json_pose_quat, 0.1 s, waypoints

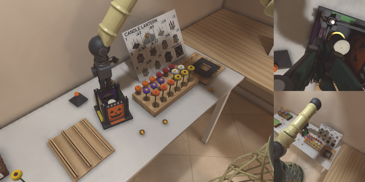R 688 -490 149, 0 1 -100, -42 91 1, 2. Base. Camera 552 228 878, -1 -69 -73, -100 2 0
{"arm": {"position": [0.688, -0.490, 0.149], "rotation": [0.001, 0.215, -0.977, -0.003], "gripper": 0.002}, "base": [0.000, 0.000, 0.000]}

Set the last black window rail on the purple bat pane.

{"arm": {"position": [0.688, -0.491, 0.145], "rotation": [-0.001, 0.209, -0.978, -0.001], "gripper": 0.015}}
